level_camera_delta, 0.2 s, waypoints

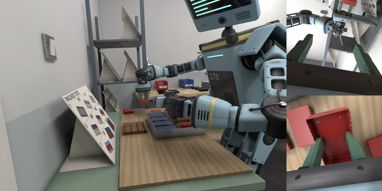R -7 235 1186, 3 94 -33, -100 2 -6, 45. L 95 152 832, -13 0 99, -99 0 -13, 82. Base. Camera 344, -1 16 99, 100 5 0

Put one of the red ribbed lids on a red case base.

R512492466482499498503 L500500500
